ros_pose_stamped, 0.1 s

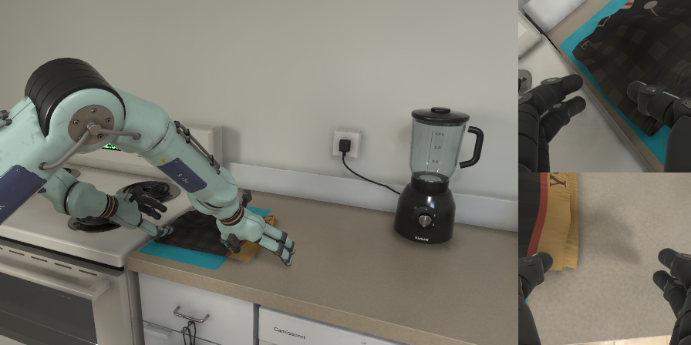R 719 -523 48, 60 -15 -78, -7 -99 13, 128, tips 0 -76 177, 15 75 178, -15 75 178. L 776 -188 45, 81 -30 -50, -51 -78 -36, 52, tips 0 39 177, 15 -35 178, -15 -35 178. Camera -138 -862 569, 88 35 -32, 38 -93 1
right_pose: {position: {x: 0.7186, y: -0.5228, z: 0.0480}, orientation: {x: 0.945, y: -0.012, z: 0.320, w: 0.074}}
right_gripper: {position: 0.1282}
right_thumb: {thumb_x: 0.0000, thumb_y: -0.0757, thumb_z: 0.1773}
right_index: {index_x: 0.0152, index_y: 0.0750, index_z: 0.1784}
right_middle: {middle_x: -0.0152, middle_y: 0.0749, middle_z: 0.1783}
left_pose: {position: {x: 0.7761, y: -0.1882, z: 0.0449}, orientation: {x: -0.801, y: 0.331, z: -0.498, w: 0.020}}
left_gripper: {position: 0.0523}
left_thumb: {thumb_x: 0.0000, thumb_y: 0.0394, thumb_z: 0.1768}
left_index: {index_x: 0.0152, index_y: -0.0354, index_z: 0.1781}
left_middle: {middle_x: -0.0152, middle_y: -0.0355, middle_z: 0.1779}

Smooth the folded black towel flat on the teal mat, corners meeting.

right_pose: {position: {x: 0.7221, y: -0.5338, z: 0.0594}, orientation: {x: 0.944, y: -0.013, z: 0.320, w: 0.074}}
right_gripper: {position: 0.1292}
right_thumb: {thumb_x: 0.0000, thumb_y: -0.0768, thumb_z: 0.1772}
right_index: {index_x: 0.0152, index_y: 0.0748, index_z: 0.1783}
right_middle: {middle_x: -0.0152, middle_y: 0.0756, middle_z: 0.1782}
left_pose: {position: {x: 0.7712, y: -0.2031, z: 0.0695}, orientation: {x: -0.801, y: 0.331, z: -0.498, w: 0.021}}
left_gripper: {position: 0.0511}
left_thumb: {thumb_x: 0.0000, thumb_y: 0.0374, thumb_z: 0.1768}
left_index: {index_x: 0.0152, index_y: -0.0351, index_z: 0.1780}
left_middle: {middle_x: -0.0152, middle_y: -0.0352, middle_z: 0.1779}
